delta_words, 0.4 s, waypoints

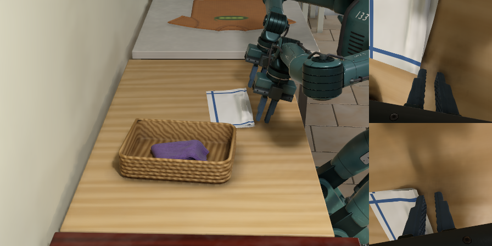R 211 730 1768, -28 96 0, 96 28 -1, 15. L 209 730 1525, -28 96 1, 96 28 0, 15. Base. Camera 758, -1 44 90, 100 2 0

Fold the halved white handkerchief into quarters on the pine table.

R left 1 up 48 ccw 1 tipright 16 L left 2 up 49 tipnear 1 cw 1 tipright 16 B500500500
